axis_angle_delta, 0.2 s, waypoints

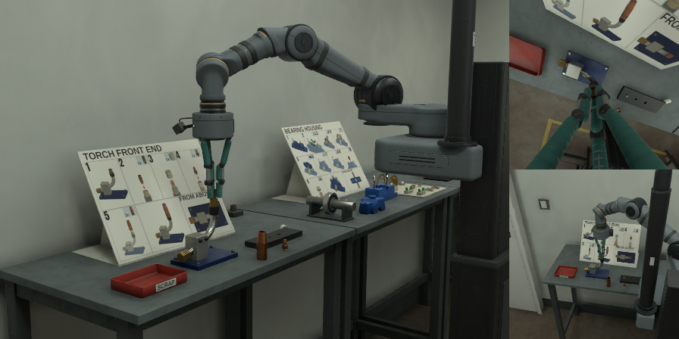R 444 448 1015, 0 0 -100, 91 -42 0, 10. Base. Camera -574 1620 1306, 60 -79 -15, -80 -61 0

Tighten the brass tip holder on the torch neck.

rotation: 0.01 0.02 -1.00 2.3; gripper: 0.0
